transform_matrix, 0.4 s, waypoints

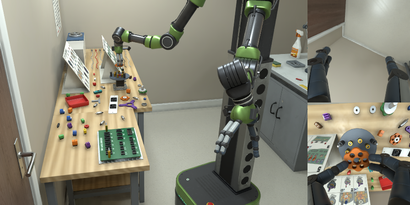R 436 -662 975, 1 3 -100, 21 98 3, 42, tips 0 -31 129, 12 29 131, -12 29 131. L 532 685 1124, 33 34 -88, -94 6 -33, 126, tips 0 75 145, 12 -74 147, -12 -74 147. Base. Camera 1101 1258 1654, -40 -81 -43, -90 44 1
right matrix: -0.977 0.214 0.008 0.436 0.214 0.976 0.029 -0.662 -0.001 0.030 -1.000 0.975; gripper: 0.042; thumb: 0.000 -0.031 0.129; index: 0.012 0.029 0.131; middle: -0.012 0.029 0.131
left matrix: 0.060 -0.941 0.334 0.532 -0.937 0.063 0.344 0.685 -0.345 -0.333 -0.877 1.124; gripper: 0.126; thumb: 0.000 0.075 0.145; index: 0.012 -0.074 0.147; middle: -0.012 -0.074 0.147
base: 0.000 0.000 0.000

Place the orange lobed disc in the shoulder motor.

right matrix: -0.977 0.214 0.010 0.437 0.214 0.976 0.029 -0.662 -0.004 0.031 -1.000 0.965; gripper: 0.028; thumb: 0.000 -0.025 0.127; index: 0.012 0.022 0.129; middle: -0.012 0.025 0.129
left matrix: 0.059 -0.941 0.334 0.532 -0.936 0.063 0.345 0.686 -0.346 -0.333 -0.877 1.124
